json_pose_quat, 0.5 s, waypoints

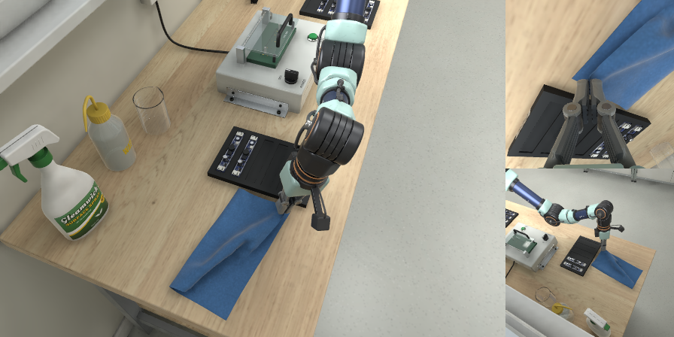R 492 -221 38, -7 -25 -96, 17 -96 24, 1. Base. Camera 875 -313 703, -59 4 -81, 9 100 -1
{"arm": {"position": [0.492, -0.221, 0.038], "rotation": [0.125, 0.988, 0.082, -0.044], "gripper": 0.001}, "base": [0.000, 0.000, 0.000]}

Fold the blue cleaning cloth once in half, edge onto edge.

{"arm": {"position": [0.494, -0.213, 0.021], "gripper": 0.000}}
